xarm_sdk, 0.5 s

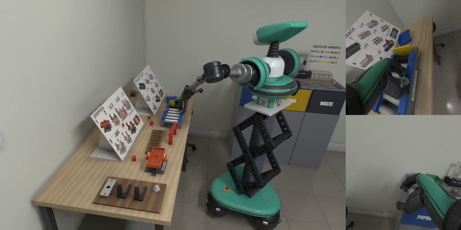R 461 -399 1046, 61 -6 -79, 41 -82 38, 36, tips 15 21 124, 24 73 125, 6 73 125, -10 40 66, -21 39 60. L 402 375 920, 0 0 -100, -97 24 0, 34, tips 14 -22 124, 24 -71 126, 6 -72 125, -10 -40 66, -21 -39 59. Base. Camera -689 1448 1686, 66 -59 -47, -66 -75 3
right.set_servo_cartesian([461.3, -399.0, 1046.2, 154.1, -28.4, 39.7])
right.set_gripper_position(321)
right.move_thumb(14.9, 21.3, 124.1)
right.move_index(23.8, 72.5, 125.0)
right.move_middle(5.9, 72.6, 125.3)
right.move_ring(-9.7, 40.1, 66.0)
right.move_little(-21.0, 38.7, 59.8)
left.set_servo_cartesian([402.3, 375.4, 920.4, -179.9, 0.0, -103.8])
left.set_gripper_position(303)
left.move_thumb(14.4, -22.2, 124.0)
left.move_index(23.7, -71.3, 125.7)
left.move_middle(6.1, -71.6, 125.4)
left.move_ring(-9.9, -40.2, 65.7)
left.move_little(-21.1, -39.5, 59.4)
base.move(0.0, 0.0, 0.0)

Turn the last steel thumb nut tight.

right.set_servo_cartesian([461.4, -399.1, 1046.0, 154.1, -28.4, 39.7])
right.set_gripper_position(322)
right.move_thumb(14.6, 20.7, 124.1)
right.move_index(23.8, 72.6, 124.9)
right.move_middle(5.9, 72.4, 125.3)
right.move_ring(-9.8, 40.2, 65.7)
right.move_little(-20.7, 38.6, 59.7)
left.set_servo_cartesian([402.3, 376.0, 920.4, -179.9, 0.4, -65.5])
left.set_gripper_position(223)
left.move_thumb(15.4, -28.2, 125.0)
left.move_index(23.7, -65.3, 125.7)
left.move_middle(6.1, -63.6, 125.4)
left.move_ring(-10.0, -40.5, 65.2)
left.move_little(-20.8, -39.5, 59.5)
base.move(0.0, 0.1, 0.0)
